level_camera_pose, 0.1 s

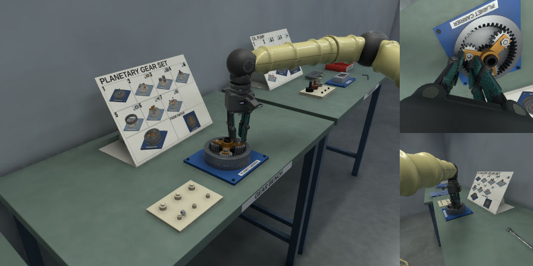R 122 447 901, 0 100 0, -98 0 -20, 21. Base. Camera 530, 0 44 90, 100 0 0
R531612475500600500402500480021 B500500500

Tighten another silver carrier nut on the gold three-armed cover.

R530612475500600500406500467021
